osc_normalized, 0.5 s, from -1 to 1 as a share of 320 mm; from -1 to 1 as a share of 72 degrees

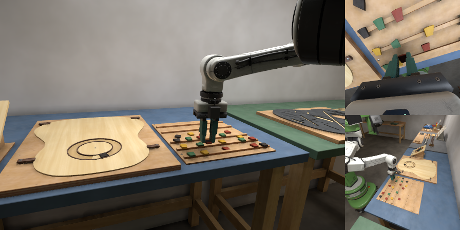R 712 -79 40, 0 0 -100, -26 -97 0, 22. Base. Camera 167 315 295, 87 -42 -27, -43 -90 4

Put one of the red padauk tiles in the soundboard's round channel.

[0.062, 0.228, 0.039, -0.018, 0.009, -0.412, 0.74, 0.000, 0.000, 0.000]
